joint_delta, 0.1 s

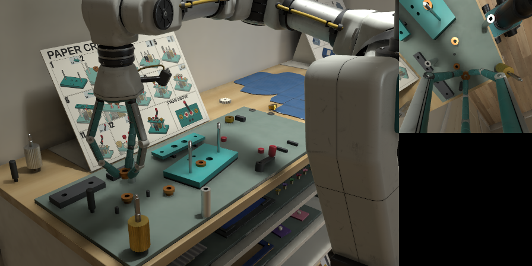R joints 106 13 -86 116 100 -91 -19, 452 111 99, 0 1 -100, -53 85 1, 17, tips 0 -14 199, 14 7 199, -13 8 199. Torso joints 256. Base. Camera -143 523 485, 64 -66 -40, -72 -69 -1

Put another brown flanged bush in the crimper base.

R509590513519520477432485t500511496i484492494m516490493
